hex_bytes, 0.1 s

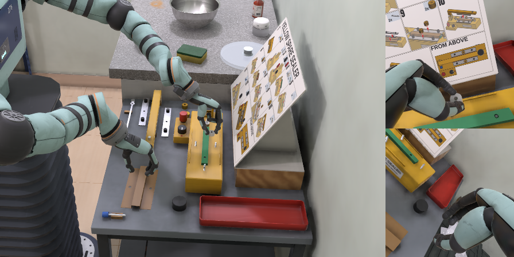R -100 816 915, 0 100 0, 100 0 -5, 26, tips 12 20 104, 18 58 105, 3 58 105. L 85 848 1123, 11 87 -48, -98 1 -22, 5, tips 13 -27 104, 13 -51 105, 6 -37 54. Base. Camera 1769, 2 60 80, 100 -4 0

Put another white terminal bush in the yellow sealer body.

800800800800800800AE28008008008008008008008008008FC86689278B8008B1FFF8008008008008008008017F37F3800800800
